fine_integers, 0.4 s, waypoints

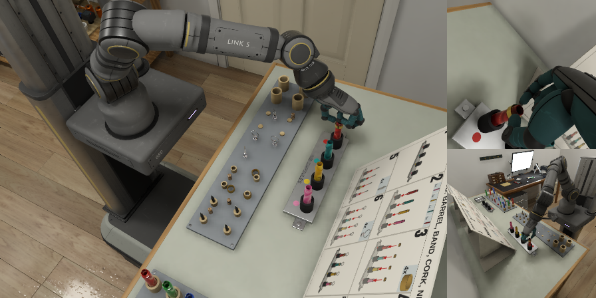R 582 145 935, 0 0 -100, 100 6 0, 10, tips 15 23 90, 15 53 91, 5 37 54. Base. Camera 731 -416 1636, -39 45 -80, 84 53 -12
58234,14505,93508,-21514,-22868,23,1006,1501,2277,9029,1517,5346,9062,508,3741,5442,0,0,0

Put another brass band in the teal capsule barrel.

55944,11838,95513,-20256,-23999,34,1417,1401,2029,9028,1409,5772,9140,507,3628,6106,14,3,0
